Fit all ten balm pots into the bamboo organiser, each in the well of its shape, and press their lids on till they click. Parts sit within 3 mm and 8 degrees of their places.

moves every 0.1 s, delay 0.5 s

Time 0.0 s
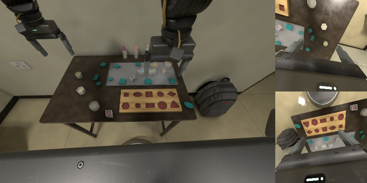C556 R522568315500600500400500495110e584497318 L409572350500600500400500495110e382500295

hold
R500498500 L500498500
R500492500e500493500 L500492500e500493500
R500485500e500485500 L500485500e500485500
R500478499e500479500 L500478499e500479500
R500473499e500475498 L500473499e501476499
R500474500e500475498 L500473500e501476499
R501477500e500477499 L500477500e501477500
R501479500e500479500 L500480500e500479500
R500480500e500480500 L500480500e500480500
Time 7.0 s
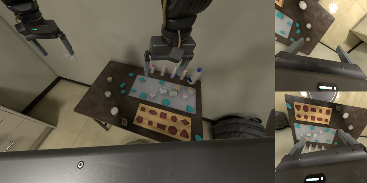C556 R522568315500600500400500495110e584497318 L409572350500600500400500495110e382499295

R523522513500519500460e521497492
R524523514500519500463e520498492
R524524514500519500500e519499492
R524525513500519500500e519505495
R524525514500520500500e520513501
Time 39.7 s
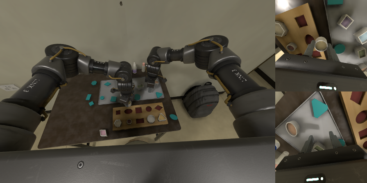C556 R525659364500600500477500403053e570560336 L486659331500600500537500593041e429564328

R514507524501507500500 L533505494
R510506517501505500500 L521505496
R505503509 L510503498
hold
R499501500
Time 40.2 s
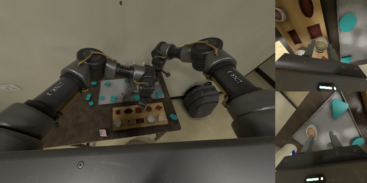C556 R534660380500600499464499407053e567562336 L512660326499600500536500593041e455566326

hold
L500500500
hold
R500501499 L499500500
R500502499 L498500499
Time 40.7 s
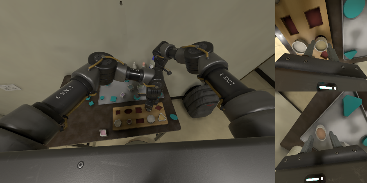C556 R538662386500600500459500409053e561566335 L520662325500600500536500593041e465568323

R500505499 L497501499
R500506500 L498502499
R500507500 L499505500
R500507500 L500508500
R500507500 L500509500
R500505500 L499508500
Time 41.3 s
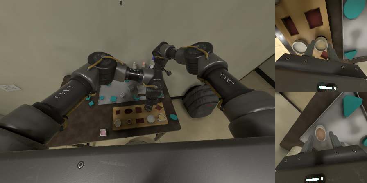C556 R538663386500600500459500409053e561566335 L520662325500600500536500593041e465568323

R500504500 L499506500
L499504500
R500501500 L499502500
hold
hold
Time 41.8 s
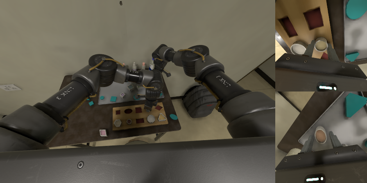C556 R538666386500600500459500409053e559569335 L519665325500600500536500593041e465571322

R499500500500501500475 L499502500500500500514
L499502500500500500511
hold
hold
hold
hold
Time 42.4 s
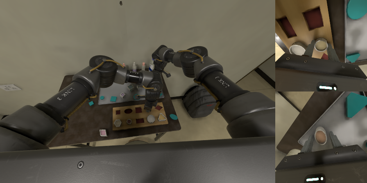C556 R538667386500600500459500409053e559570334 L519667325500600500536500593041e465572322

R499493499 L499493500
R498482498 L497482500
R492476490500498500500e516476506 L487475500
R482479477500494500500 L470474500e469478513
R473485467500492500500 L455478501e459470515
R468490463499492500500 L447482501e452473513
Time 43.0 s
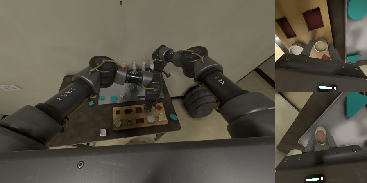C556 R538667386500600500458500409036e559570334 L519667325500600500536500593052e465572322

R468494463499492500500 L446486501e451481509
R468496463499491500500 L447489501
R469498463499491500500 L447491501
R468499462500491500500 L446491501
R468500463500491500500 L447492501
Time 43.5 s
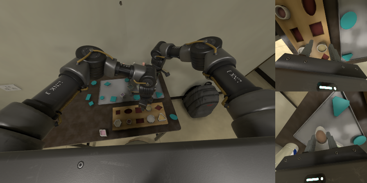C556 R531658378500600501465501407036e566561336 L508656325500600501536499593052e453562327

R468501462500491500500e481501499 L446493501
R469501463499492500500e476501499 L446494501
R469502462499492500500 L446494501
R469503462500491500500 L446495500
R469503463500491500500 L446496501e450492480
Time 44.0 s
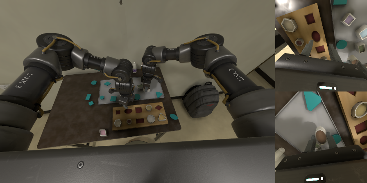C556 R515656359500600500479500402036e564559336 L481650326500600501536499593052e426555329

R468505463500491500500 L447498501e452493477
R469506463500492500500 L449499501e455495476
R473507467500492500500 L457501500e465496478
R479507475500493500500 L466502500e474498482
R487508484499494500500 L479503500
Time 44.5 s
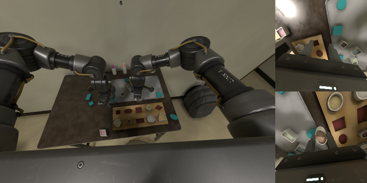C556 R499657339500600500495500400036e553561335 L453647326500600501536499593052e399551323

R495504493 L491502501
L498501501
hold
R500500500 L500500500
hold
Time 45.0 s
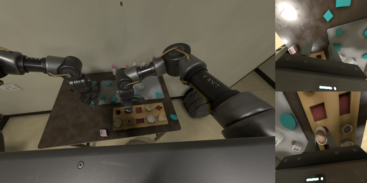C556 R484661322501600500509500400036e538566332 L429648327500600500536499593052e378549311

hold
R502502501
R503504501501501500500
R502506501
R501508500
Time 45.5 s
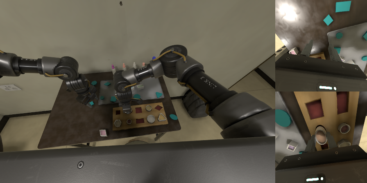C556 R482662320500600500512500401036e535566331 L426648327500600500536500593052e376550310

R500509500
R501508501
R500505500
R501503500500500500514
R501502500500500500511
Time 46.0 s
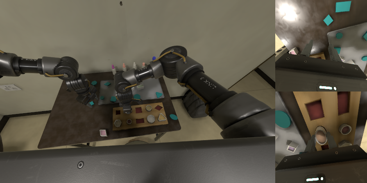C556 R483664320501600501511500401036e536568331 L427648327500600500536500593052e376550310

hold
hold
R500498500
R500487500
R501477503
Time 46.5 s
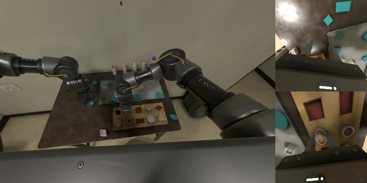C556 R483667320500600500511500401037e536570330 L427648327500600500536500593052e376550310

R507475517500497500500
R514481533500495500500
R518489544500494500500
R520496549500493500500e516488506
R521499551500493500500e515488504
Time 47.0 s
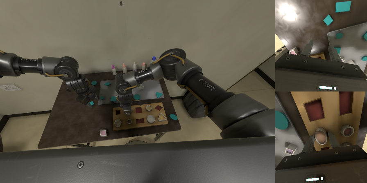C556 R483665320500600500511500401047e536569330 L427648327500600500536500593052e376550310

R520501551500493500500
R520502550500493500500
R520505549500493500500
R520506548501493501500
R518507544501493500500
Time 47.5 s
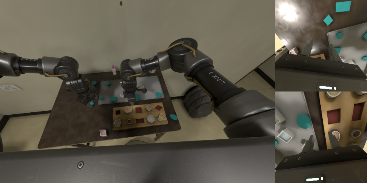C556 R490657337500600500519500402047e543560334 L426648327500600500536500593052e376550309

R514508536501494500500
R509508524500495500500
R505506513
R502504505501499500500
hold
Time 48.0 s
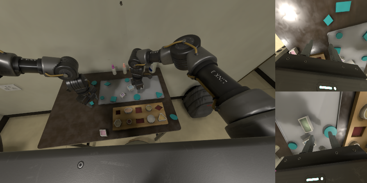C556 R500659363500600500532500405047e546559334 L427648327500600500536500593052e376550310

hold
hold
hold
R501504499
R501508499
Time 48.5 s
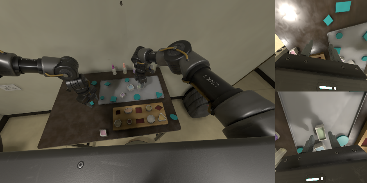C556 R505662375500600500539500408047e541564333 L427648327500600500536500593052e376550310

R501510499
R500510500
R500508500
R500506500
hold
hold
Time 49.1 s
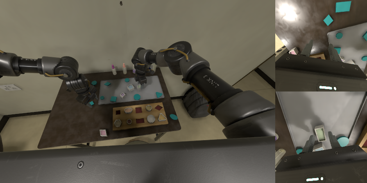C556 R505664374500600500538500408047e541565333 L427648327500600500536500593052e376550310

hold
R501500500500500500473
hold
hold
hold
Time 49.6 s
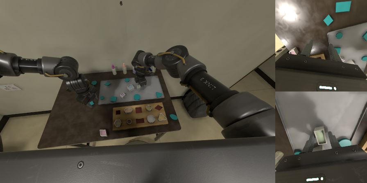C556 R505668374500600500539500408047e539568332 L427648327500600500536500593052e376550310

hold
hold
R500493499 L506501503499501500494
R500482497 L516503509499503500500
R500476486500501500500 L524505514500505500500
R500478468499503500500 L528506516501506500500
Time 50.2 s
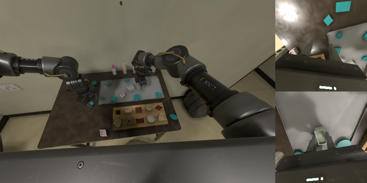C556 R505668374500600500539500408028e540568332 L427648327500600500536500593052e376550310

R500483453499505500500 L530506516501505500500
R499489447499505500500 L529506516500505500500
R498495444499505500500e522497502 L529507516500505500500
R498498444499506500500e515501501 L529507517500506500500
R499500444499506500500e509505500 L529507517500506500500
R500502445499506500500e504506500 L528507517501505500500
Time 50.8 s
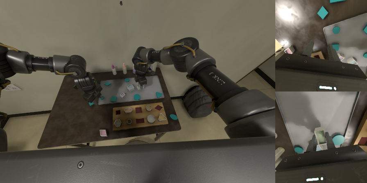C556 R505660368500600501537500407028e548561334 L435650332500600500542500591046e384551315

R499503444499505500500e497509499 L528508516501505500500e531505510
R499504444500505499500e493512498 L528509516500505500500e532505510
R498504447500505500500e487512497 L528508517500505500500
R499508449499506500500e479504497 L528511515500505500500
R499508457499506500500e478502497 L526510514501505500500
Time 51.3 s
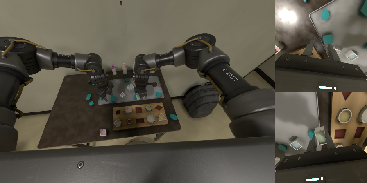C556 R505657340500600501527501404028e558559336 L450654340500600499551501586046e400555323

R499508467499505500500e482507496 L522511513501505500500
R500507479499503500500 L515510509
R500505490 L508506505500502500500
L502502501
hold
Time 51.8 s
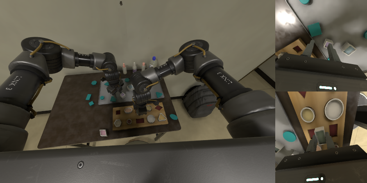C556 R504659313500600501517501402028e554563335 L465658349500600499558501581046e417558328

L499500500
hold
L500500500
R500501500 L499500500
R500503500 L496500500500501500500
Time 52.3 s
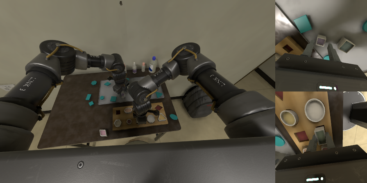C556 R504662303500600500513500401028e549566334 L471662353500600499562501578046e426561329

R499505499 L495502500
R499508499 L497506500501501499500
R500509500 L500509500
R501508500 L500510500500500500500
R501506500 L501509500
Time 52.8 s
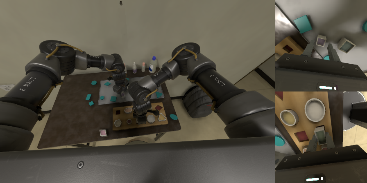C556 R504662303500600500513500401028e549566334 L471662353500600500562501578046e425561329

R500504500 L500507500
R500502500 L500504500
hold
hold
R500501500500500500515 L500500500500500500475
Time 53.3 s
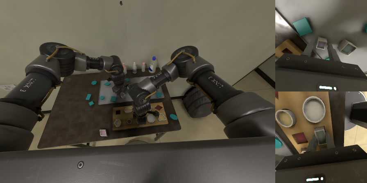C556 R504666303500600500513500401028e549569333 L470665353500600500563500577046e425563328

R500501500500500500511
hold
hold
hold
hold
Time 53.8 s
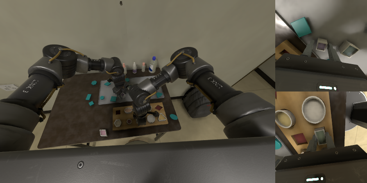C556 R504667303500600500513500401028e549570333 L470668353500600500563500577046e425565328

R500498500 L500498500
R500488500 L501488499
R501477502500500500520 L503477498
R510474513 L508475494500498500500
R520477525500499500500 L512481490500496500500
R528484536500498500500 L517486488500495500500
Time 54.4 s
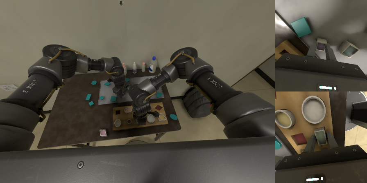C556 R504667303500600500513500401039e549570333 L470668353500600500563500577029e425565328

R531490540500498500500 L518490488499495501500
R532493541500498500500e541483501 L519492487499495500500
R531494540500498500500 L518493486500495500500
R531495541500498500500 L519493485500495500500
R531496540500498500500 L519494485500495500500
